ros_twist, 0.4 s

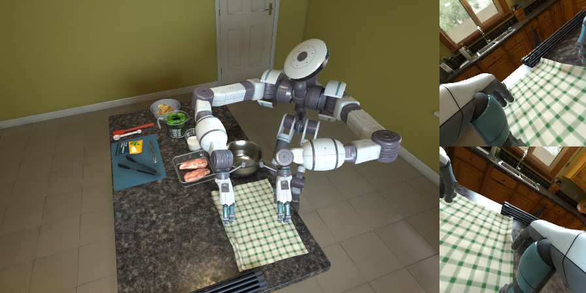R 922 -93 79, 1 0 -100, 88 47 1, 84, tips 21 6 153, 30 111 155, 6 111 155. L 818 117 81, 6 1 -100, -86 -51 -6, 90, tips 21 -3 153, 30 -113 154, 5 -113 154. Camera 1636 253 1156, -67 -36 -65, -45 89 -3

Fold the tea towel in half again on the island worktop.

right_twist: {linear: {x: 0.035, y: 0.050, z: -0.032}, angular: {x: 0.00, y: -0.02, z: 0.47}}
right_gripper: {position: 0.085}
right_thumb: {thumb_x: 0.000, thumb_y: 0.000, thumb_z: 0.000}
right_index: {index_x: 0.000, index_y: 0.000, index_z: 0.000}
right_middle: {middle_x: 0.000, middle_y: 0.000, middle_z: 0.000}
left_twist: {linear: {x: -0.087, y: -0.009, z: -0.033}, angular: {x: 0.00, y: 0.04, z: 0.40}}
left_gripper: {position: 0.090}
left_thumb: {thumb_x: 0.000, thumb_y: 0.000, thumb_z: 0.000}
left_index: {index_x: 0.000, index_y: 0.000, index_z: 0.000}
left_middle: {middle_x: 0.000, middle_y: 0.000, middle_z: 0.000}
